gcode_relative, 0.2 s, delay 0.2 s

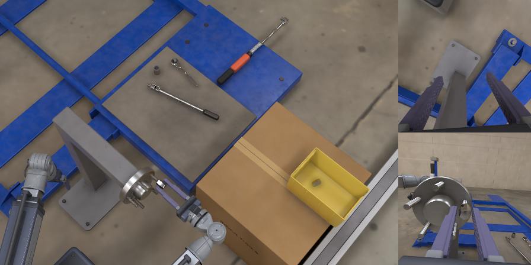R 607 47 627, 0 100 0, 100 0 -2, 28. L 386 413 390, 0 0 -100, -58 81 0, 80. Camera 238 -427 2318, 32 28 -91, 67 -74 1

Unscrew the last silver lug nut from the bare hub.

T1 G91 G1 X-0.3 Y0.1 Z0.3 A0.1 B7.8 C-0.1 S9.6
